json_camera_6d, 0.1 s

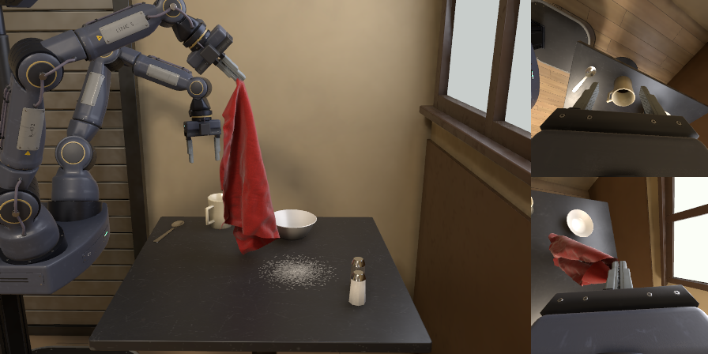R -64 -242 1274, 70 61 37, 71 -64 -29, 2. L -197 -61 1688, 5 98 17, 94 -10 33, 75. Camera 1365, -1 -96 -29
{"right": {"position": [-0.064, -0.242, 1.274], "rotation": [-0.058, -0.468, 0.882, 0.713, -0.638, -0.292], "gripper": 0.002}, "left": {"position": [-0.197, -0.061, 1.688], "rotation": [-0.347, -0.147, 0.926, 0.937, -0.104, 0.334], "gripper": 0.075}}

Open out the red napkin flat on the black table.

{"right": {"position": [-0.078, -0.191, 1.244], "rotation": [-0.028, -0.421, 0.907, 0.762, -0.596, -0.254], "gripper": 0.000}, "left": {"position": [-0.168, -0.045, 1.642], "rotation": [-0.381, -0.167, 0.909, 0.923, -0.115, 0.366], "gripper": 0.041}}
